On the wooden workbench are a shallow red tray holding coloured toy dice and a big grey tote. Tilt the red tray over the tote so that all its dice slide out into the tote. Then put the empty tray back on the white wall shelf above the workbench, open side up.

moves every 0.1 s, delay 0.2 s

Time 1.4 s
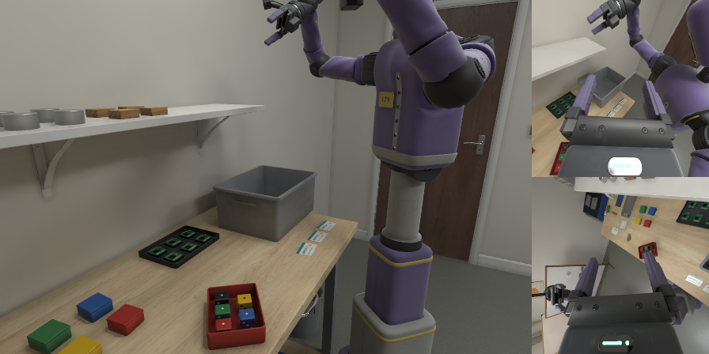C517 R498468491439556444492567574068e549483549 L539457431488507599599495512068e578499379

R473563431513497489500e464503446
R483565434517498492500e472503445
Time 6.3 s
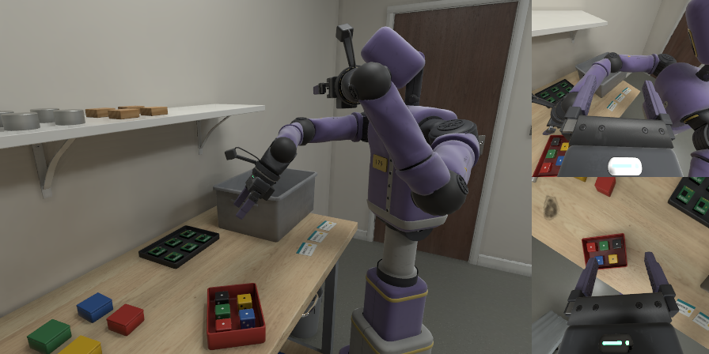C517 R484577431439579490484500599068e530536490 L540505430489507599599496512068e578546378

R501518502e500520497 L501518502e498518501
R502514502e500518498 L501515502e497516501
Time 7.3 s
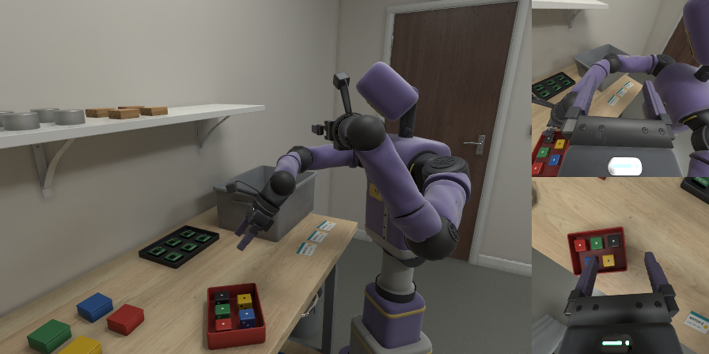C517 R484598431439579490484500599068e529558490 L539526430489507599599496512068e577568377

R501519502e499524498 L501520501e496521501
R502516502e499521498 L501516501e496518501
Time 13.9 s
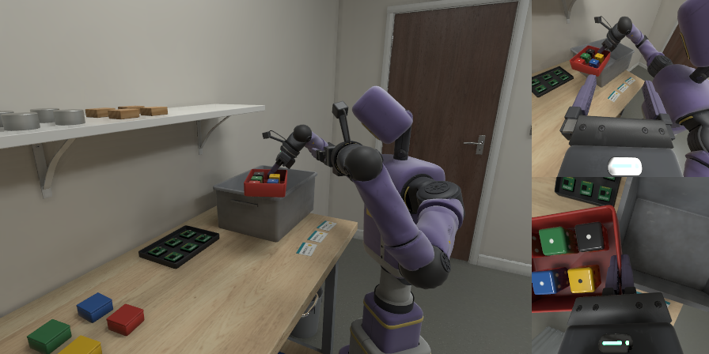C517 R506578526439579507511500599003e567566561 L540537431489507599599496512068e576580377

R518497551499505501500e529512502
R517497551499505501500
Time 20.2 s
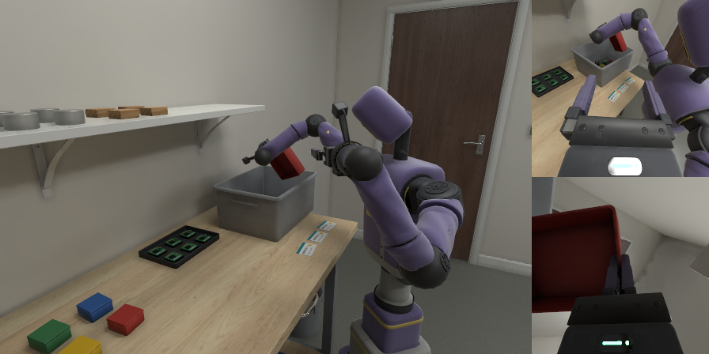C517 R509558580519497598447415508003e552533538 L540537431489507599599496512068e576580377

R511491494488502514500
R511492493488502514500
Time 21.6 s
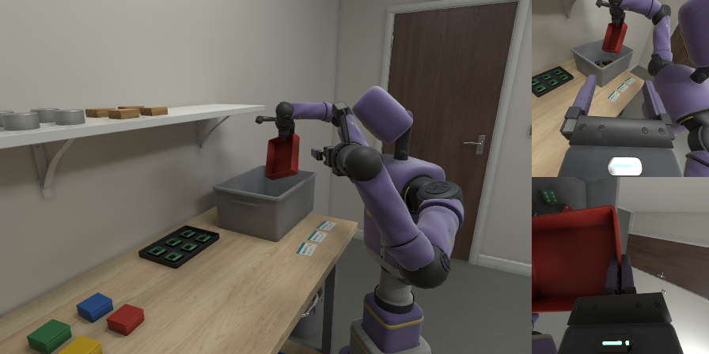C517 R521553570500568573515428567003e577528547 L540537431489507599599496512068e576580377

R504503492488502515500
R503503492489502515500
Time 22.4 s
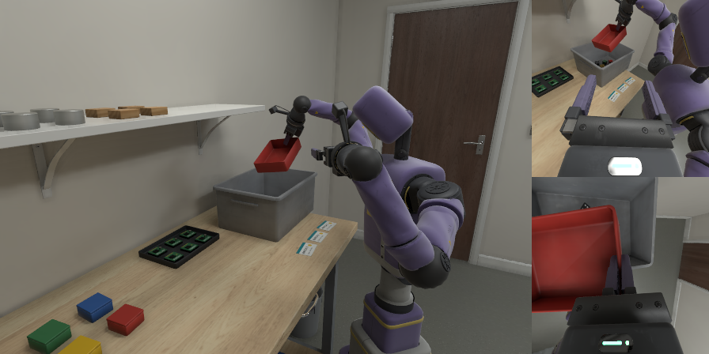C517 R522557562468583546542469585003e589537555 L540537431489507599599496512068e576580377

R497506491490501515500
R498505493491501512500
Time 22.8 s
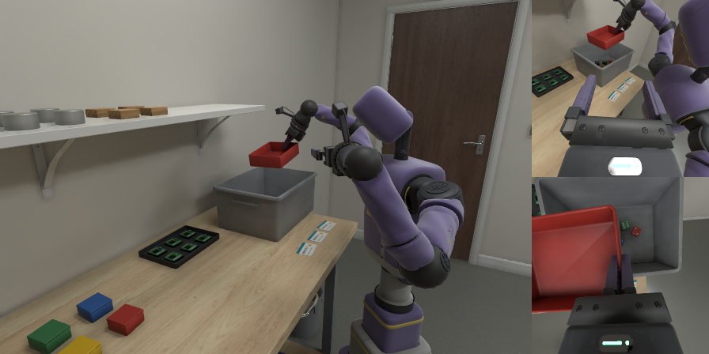C517 R520560558451580534549493587003e593544558 L540537431489507599599496512068e575580377

R502500499
R502499499500500501500
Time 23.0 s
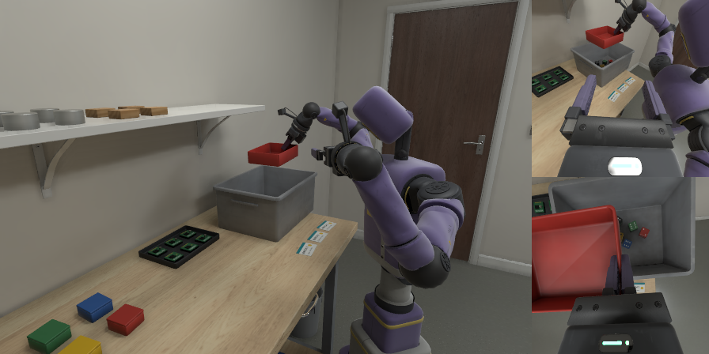C517 R519561558448579531549498587003e594545559 L540537431489507599599496512068e575580377

hold
hold
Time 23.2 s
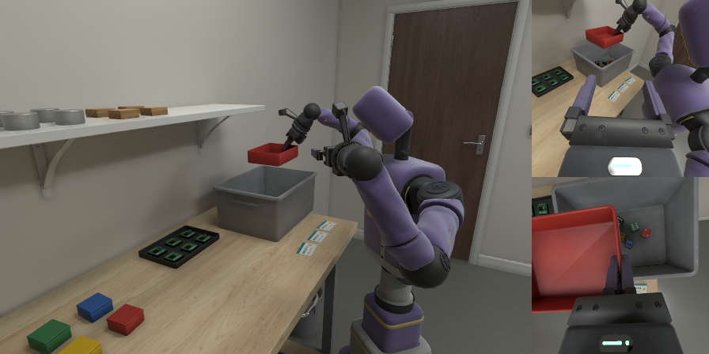C517 R519561558447579530549499587003e594545559 L540537431489507599599496512068e575580377

hold
R502496499 L502497499
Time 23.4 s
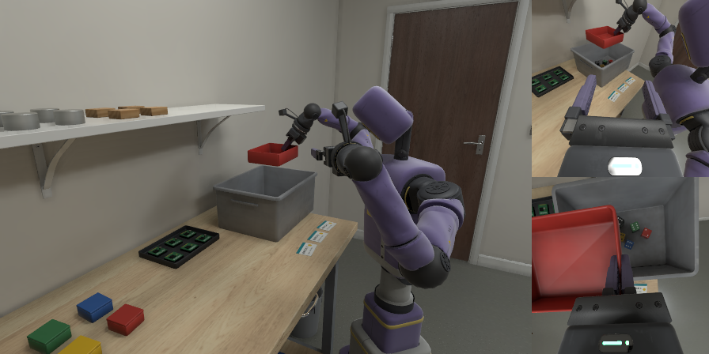C517 R519561558446579530549500587003e594545559 L540537431489507599599496512068e575580377

R502492499e499491499 L502492499e500493501
R502487500e500484499 L502487499e500487501
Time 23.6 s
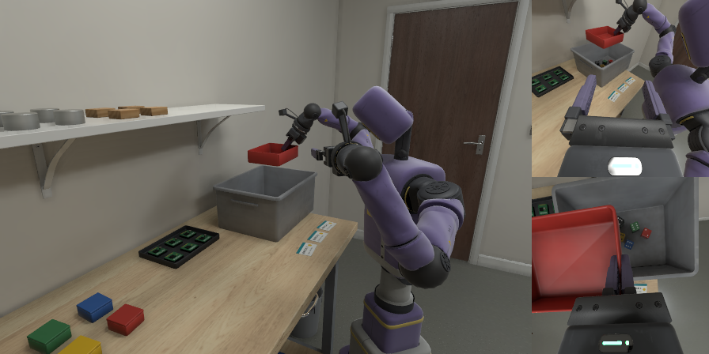C517 R519561558446579530549499587003e594545559 L540537431489507599599496512068e575580377

R502482500499500501500e500480500 L502483499e501483501
R502478499e499478500 L502480500e500480502
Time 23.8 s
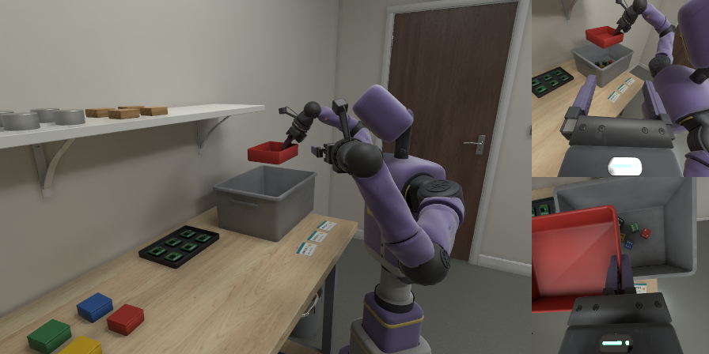C517 R519558558447579531549499587003e595542559 L540534431489507599599496512068e576577377

R502475499e497476500 L502476500e499477502
R502474499e497475500 L502474499e498476502
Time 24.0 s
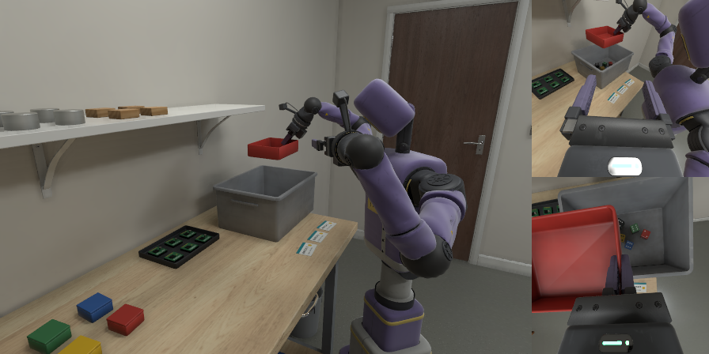C517 R520555558446579530549500587003e595540559 L540531431489507599599496512068e576575377

R502476499e498476500 L502476499e499476502
R501476499e498476500 L502477499e500477501
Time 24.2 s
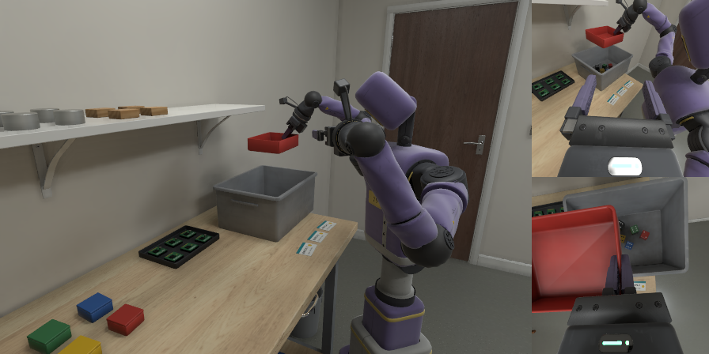C517 R520548558446579530549500587003e595532558 L540524431489507599599495512068e576567377

R502477499e497477500 L502478499e500478501
R502479499e498478500 L501480499e500479501
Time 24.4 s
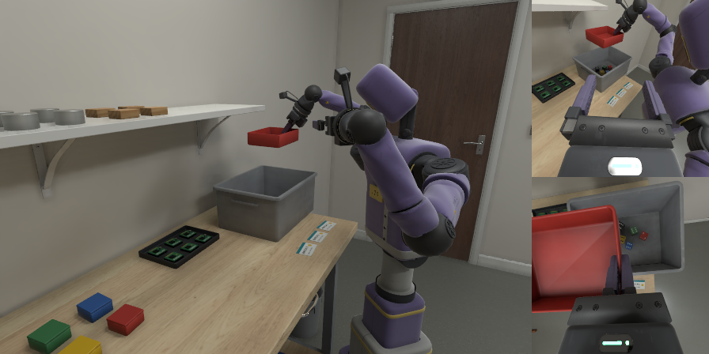C517 R520543558446579530549500587003e595526558 L540519431489507599599495512068e576562378

R502480499e498478500 L501480499e500480502
R502478499e498477500 L502478499e499479502
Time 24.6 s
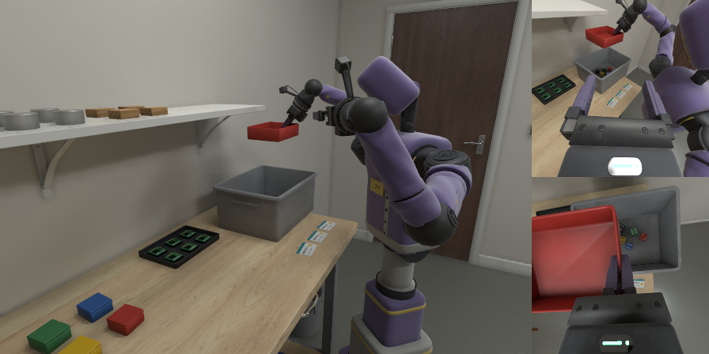C517 R520538558446579530549500587003e595522558 L540514431489507599599496512068e576557378

R502477499e497477500 L502478499e500478501
R502479499e498478500 L502480499e500479501
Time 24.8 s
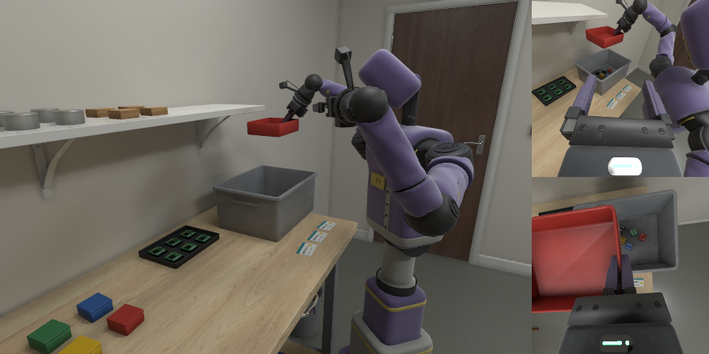C517 R520535558446579530549500587003e595519558 L540511431489507599599495512068e576555378

R501479499e497478500 L502479499e500479501
R501479499e497478500 L502480499e500480501
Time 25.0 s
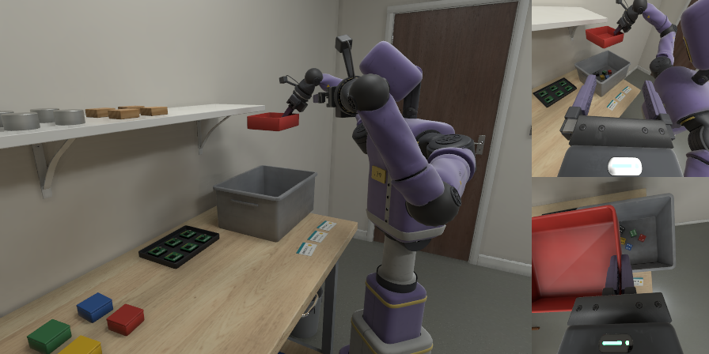C517 R520530558446579530549500587003e595514558 L540506431489507599599495512068e576550378

R502479499e498478500 L502480499e500480501
R502479499e498478500 L502480499e500480501
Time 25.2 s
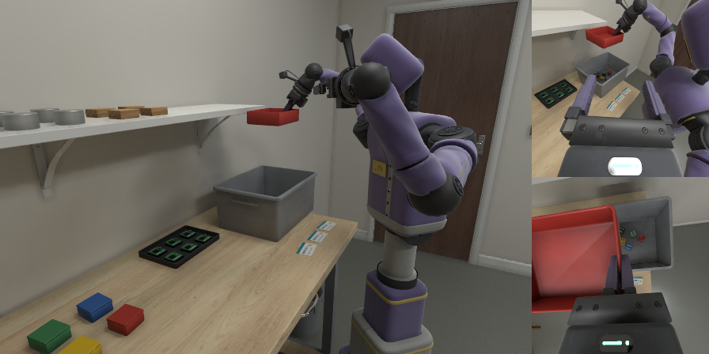C517 R519525558446579530549500587003e595507558 L540500431489507599599496512068e576543378

R502477499e497478500 L502478499e499478501
R502478499e497478500 L502479499e499479501
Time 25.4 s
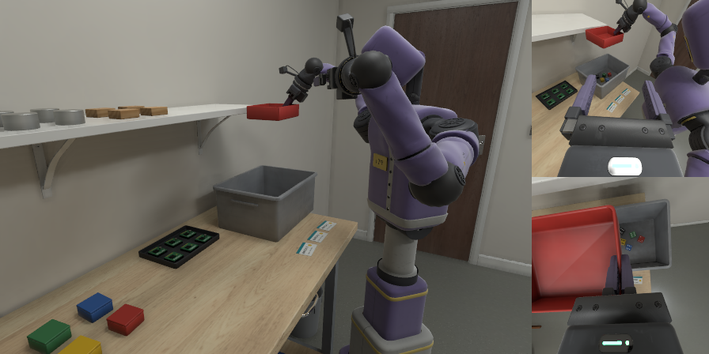C517 R519521558446579530549500587003e596505558 L540497431489507599599496512068e576541378

R502479499e498478500 L502480499e499480501
R502479499e498478500 L502479499e499479501
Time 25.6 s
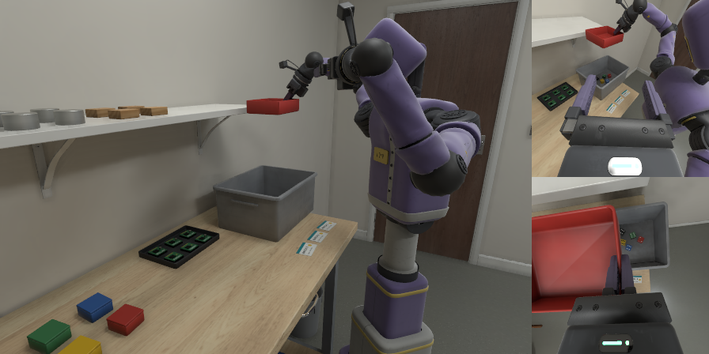C517 R519515558446579530549500587003e596498558 L540491431489507599599496512068e577534378

R502478499500500500500e498478500 L502479499e499479501
R502479499e498478500 L502480499e500479501
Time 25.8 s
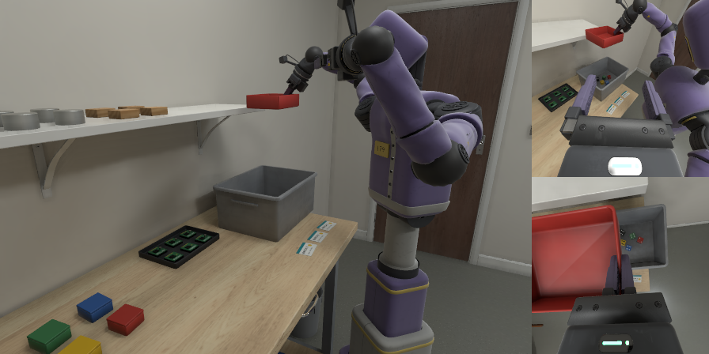C517 R519512558446579530549500587003e596495558 L540488431489507599599496512068e577532379

R502481499e499478500 L502482499e501481501
R502485499e500481500 L502486499e501485500
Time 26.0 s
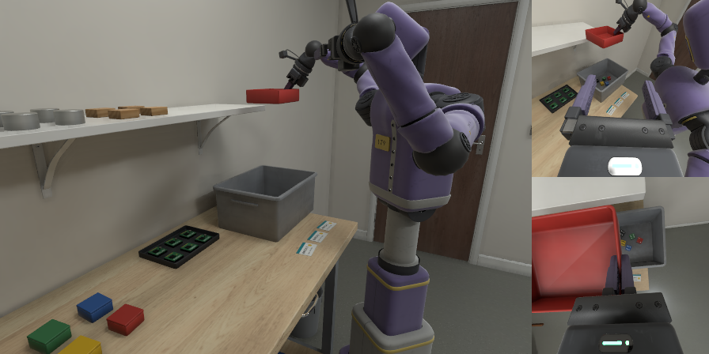C517 R519508558446579530549500587003e596491558 L540483431489507599599496512068e577527379

R502491499e499488500 L502491499e500490500
hold
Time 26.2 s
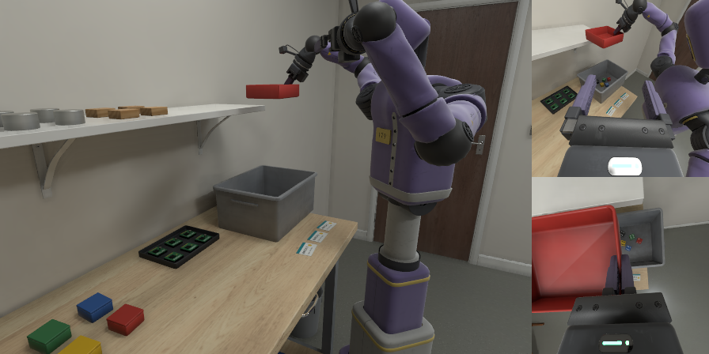C517 R519503558447579530549500587003e596484558 L540479431489507599599496512068e577521379

hold
R502498499
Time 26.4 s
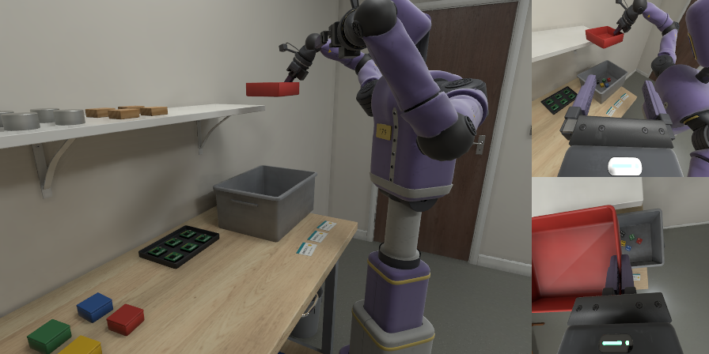C517 R519503558446579530549500587003e596483558 L540479431489507599599495512068e578520378

hold
hold
R493499502
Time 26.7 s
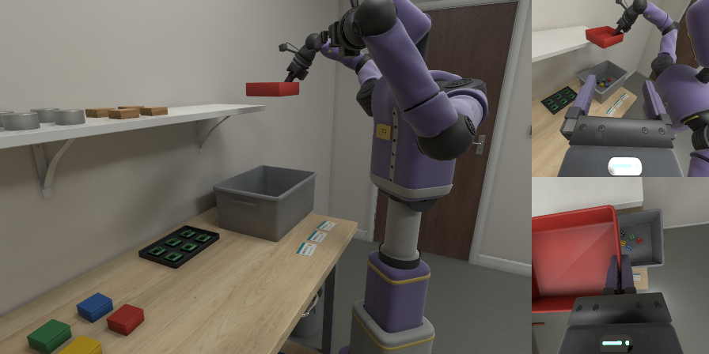C517 R519503558446579530549500587003e596483558 L539479431489507599599495512068e577520379

R482500504
R469502507
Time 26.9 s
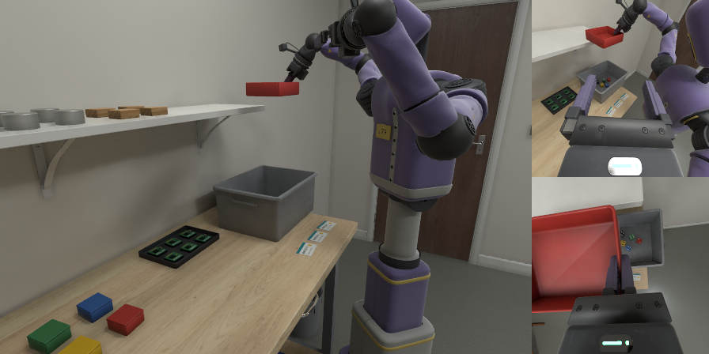C517 R519503558446579530549500587003e596483558 L540478431489507599599496512068e577520379

R460502509
R456503510
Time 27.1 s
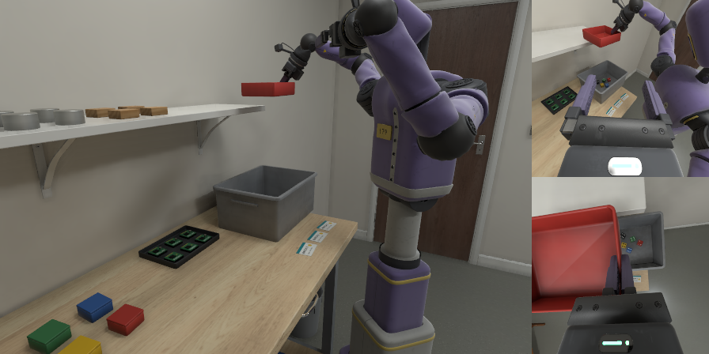C517 R511503560447579530549500587003e588482558 L540478431488507599599496512068e577520379

R456503510
R457503509 L503499498
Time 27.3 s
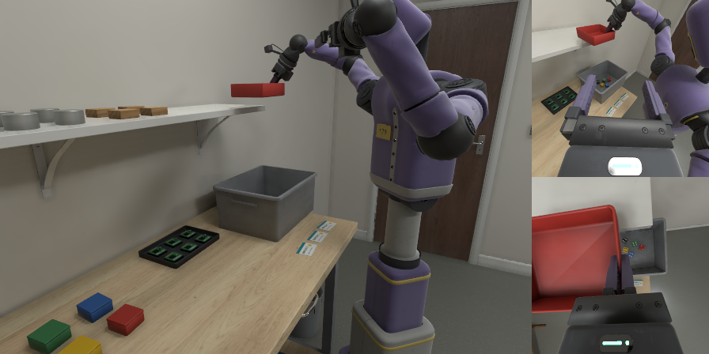C517 R504504561447580530549500587003e584482558 L539479431488507599599495512068e577520379

R458502509
R458502510500499502500
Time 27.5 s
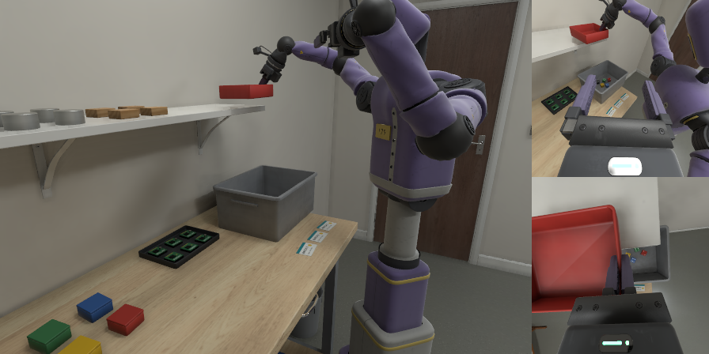C517 R493505564448580530550500587003e575481556 L539478431488507599599495512068e577520378

R458503509
R465507507
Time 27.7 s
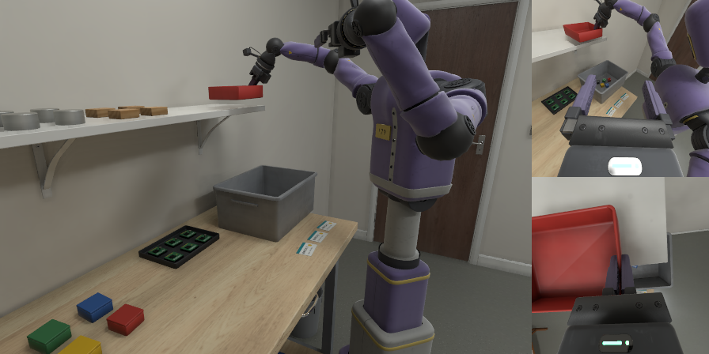C517 R484506566448580530550500587003e567480552 L539478431488507599599496512068e578520378

R476510504
R488511501
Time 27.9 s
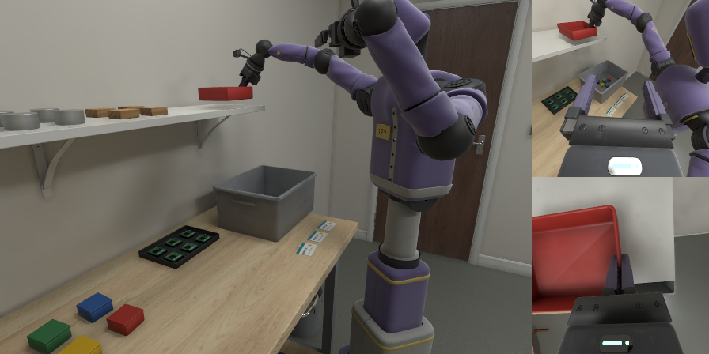C517 R475507569447580530549500587003e557480545 L539478431488507599599496512068e578520378

R497511500
R503509499
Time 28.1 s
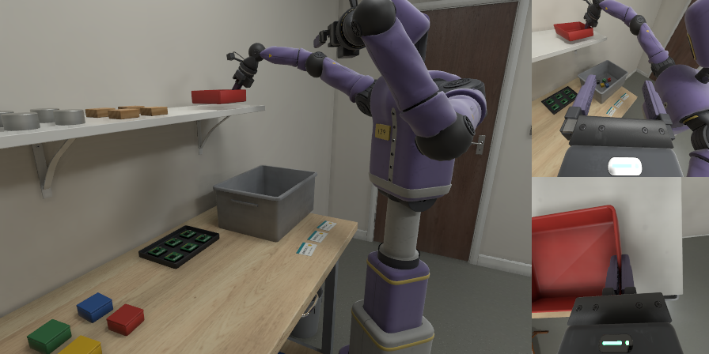C517 R469510570447579530549500587003e549484540 L539478431489507599599495512068e578520378

R504505498
R504502498
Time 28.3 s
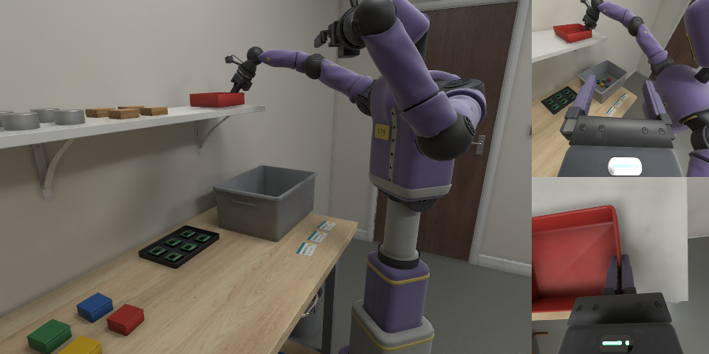C517 R468512570446579530549500587003e548484540 L539478431489507599599496512068e578520378

hold
hold
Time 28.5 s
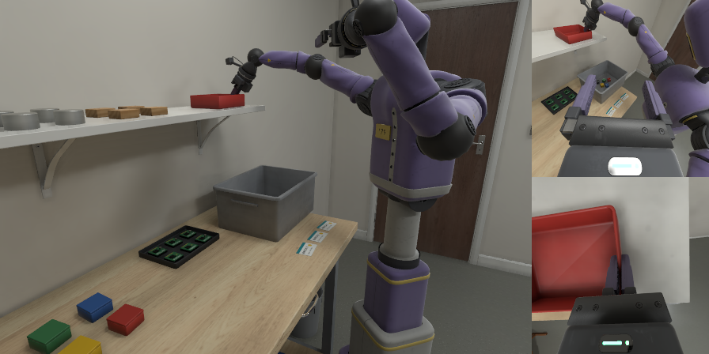C517 R469513570446579530549500587003e549485541 L540478431489507599599496512068e578520378

R503499498
R503499498500500501525
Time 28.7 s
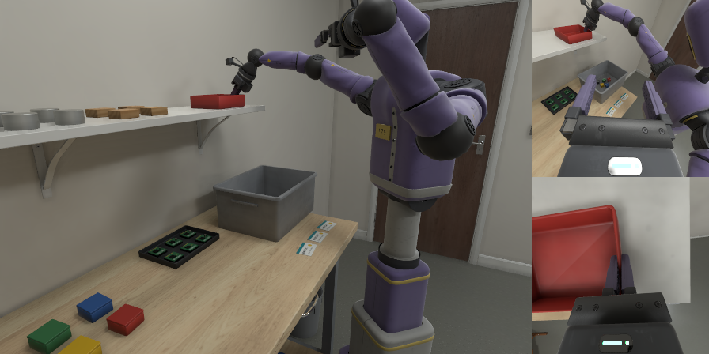C517 R469513570446579530549500587003e549485541 L539478431489507599599495512068e578520378

hold
hold
R504499498500500500500
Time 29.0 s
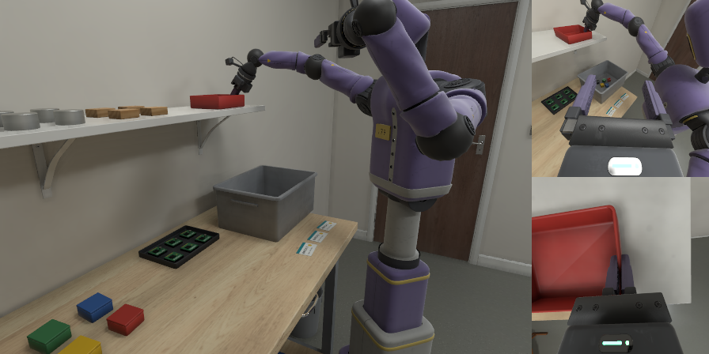C517 R468514570446579530549501587003e549485541 L539478431489507599599496512068e578520378

hold
hold
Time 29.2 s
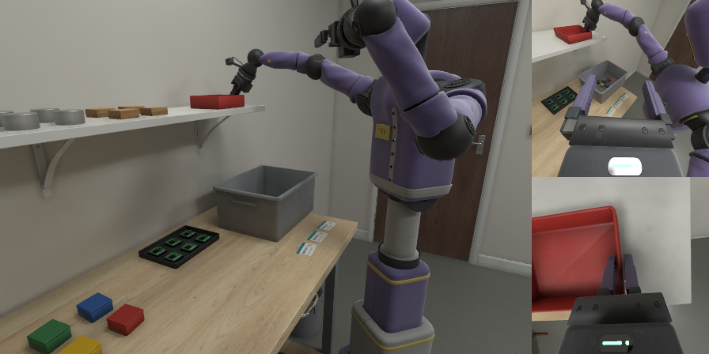C517 R469513570446578530549501587026e549485541 L539478431489507599599496512068e578520378

R504498498
R505493498
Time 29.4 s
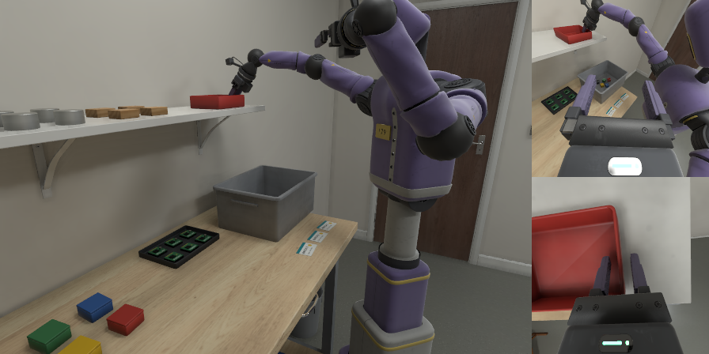C517 R469513570446579530549501587028e549485541 L539478431489507599599496512068e578520378

R507486497500500500540
R510477495
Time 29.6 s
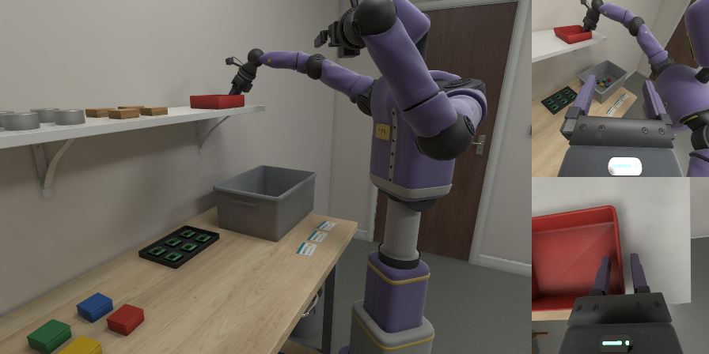C517 R469513570446579530549501587028e549485541 L539478431489507599599495512068e578520378

R514471494
R524471494
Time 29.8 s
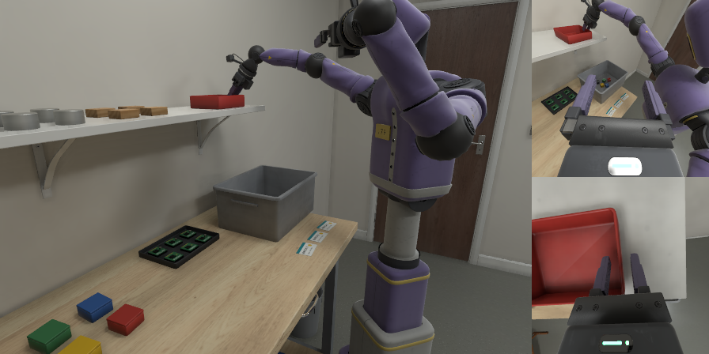C517 R470509569446579530549501587030e549484541 L539478431489507599599496512068e578520378

R536474496
R545484499
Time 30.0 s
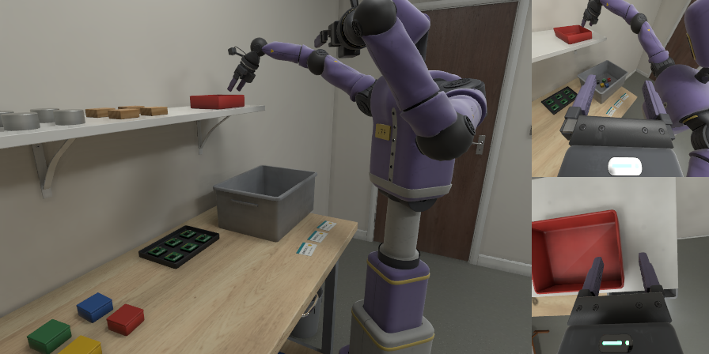C517 R473503568446579530549501587058e551481541 L539478431489507599599495512068e578520378

R550493501
R550498501e539511526
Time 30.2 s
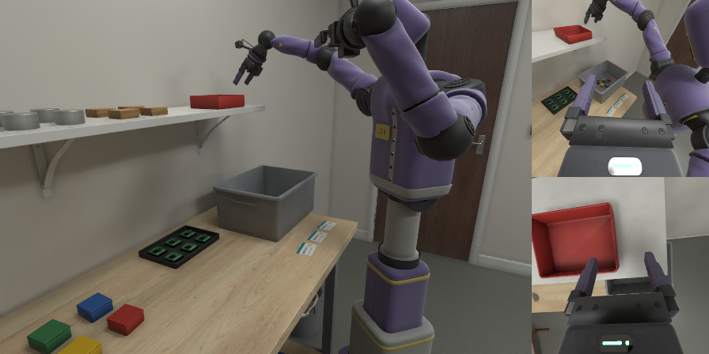C517 R483497568445578530549501587068e563477548 L539478431489507599599496512068e578520378

R549499500500501499500e535517522
R548498500
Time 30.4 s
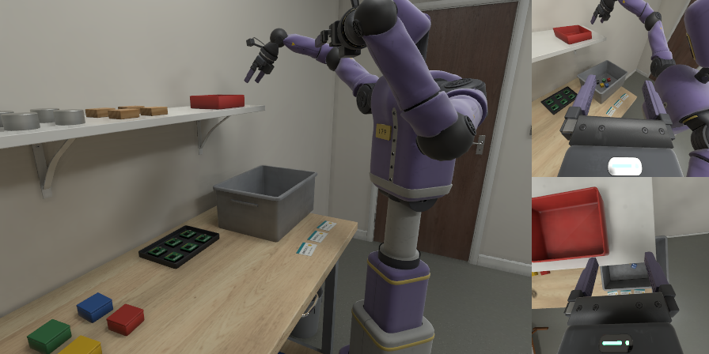C517 R494497569445578530549501587068e573479554 L540478431489507599599496512068e578520378

R547498500
R539499499
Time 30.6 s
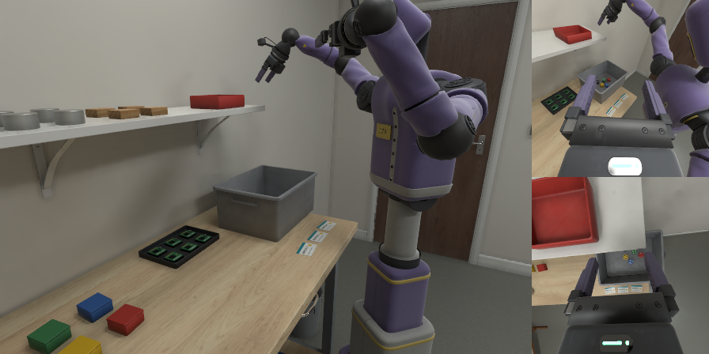C517 R501497569445578530549501587068e577482557 L540478431489507599599496512068e578520378

R530500499
R517500499
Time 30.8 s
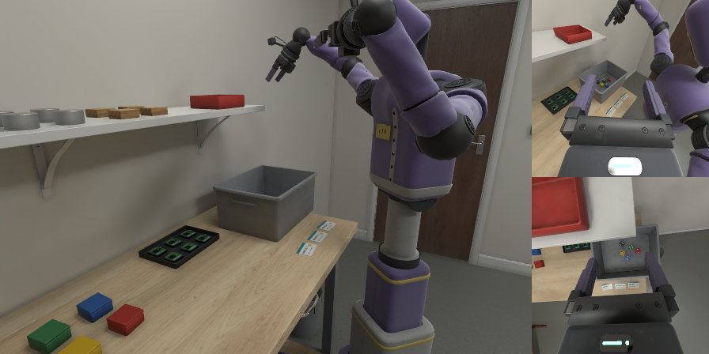C517 R512496569445578530549501587068e587487560 L539478431489507599599496512068e577520379

hold
hold
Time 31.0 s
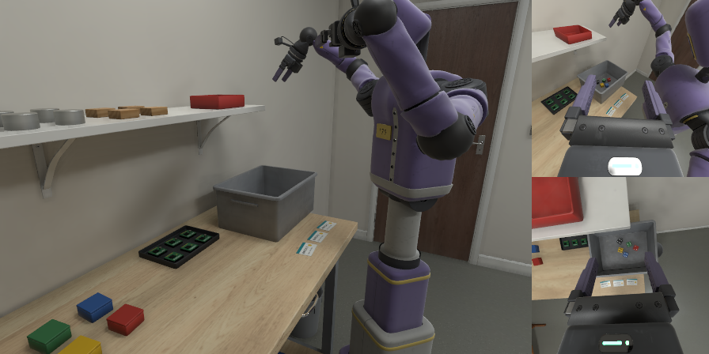C517 R516496569445578530549501587068e590487561 L540478431489507599599496512068e577520379

hold
hold
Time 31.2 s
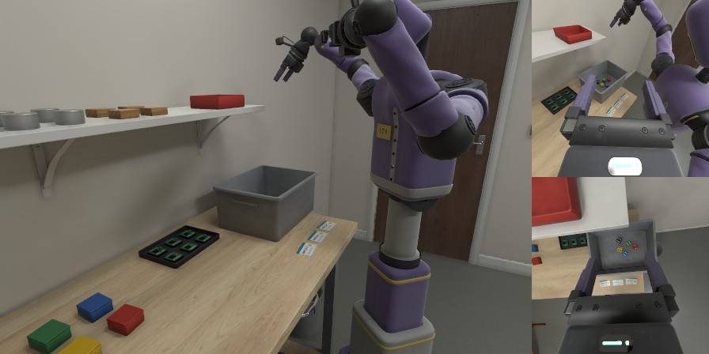C517 R516496569446579530549501587068e590487561 L539478431489507599599495512068e577520379

hold
R503500499
